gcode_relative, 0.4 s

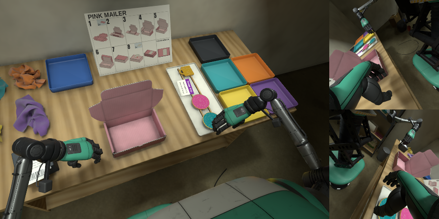R 371 -375 908, 0 0 -100, 0 100 0, 72, tips 15 3 125, 21 90 125, 4 91 126, -12 91 122, -28 93 108. L 398 195 927, 1 0 -100, -3 100 0, 41, tips 15 -19 124, 21 -75 125, 4 -75 125, -13 -76 122, -27 -78 109. Base. Camera 136 103 1654, 45 -29 -84, -35 -93 13

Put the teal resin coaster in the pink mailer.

T1 G91 G1 X0.3 Y0.0 Z-0.1 A0.0 B0.0 C0.0 S72.5
T2 G91 G1 X0.0 Y0.0 Z0.0 A0.0 B0.0 C0.0 S41.6
M100 (base) 64.0 0.0 0.0
